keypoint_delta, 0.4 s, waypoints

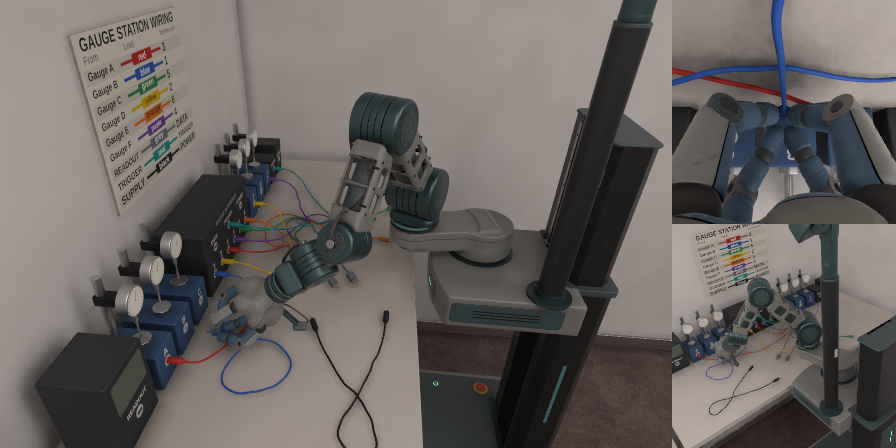R -233 663 689, -74 66 7, -53 -53 -66, 10, tips 0 -19 157, 17 0 156, 0 11 154, -11 0 154. Base. Camera 1566, 0 52 85, 100 0 0

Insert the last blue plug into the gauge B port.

R478482490497497495508508509t500507497i490500495m500496498r504500498 B500500500
